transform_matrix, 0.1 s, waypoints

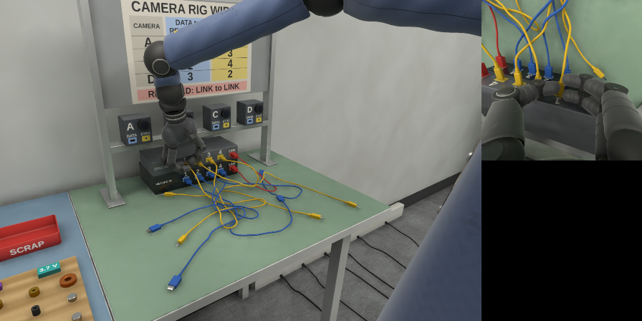R 952 -26 886, 17 -22 -96, -7 97 -23, 3, tips 0 -14 159, 15 10 161, -15 12 161. Base. Camera 63 336 1296, 78 -50 -38, -53 -85 2
matrix: -0.983 -0.074 0.167 0.952 -0.110 0.969 -0.219 -0.026 -0.145 -0.234 -0.961 0.886; gripper: 0.003; thumb: 0.000 -0.014 0.159; index: 0.015 0.010 0.161; middle: -0.015 0.012 0.161
base: 0.000 0.000 0.000

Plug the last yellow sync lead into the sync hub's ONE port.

matrix: -0.984 -0.070 0.162 0.951 -0.105 0.970 -0.221 -0.025 -0.142 -0.235 -0.962 0.886; gripper: 0.007; thumb: 0.000 -0.019 0.159; index: 0.015 0.018 0.159; middle: -0.015 0.018 0.159
base: 0.000 0.000 -0.001
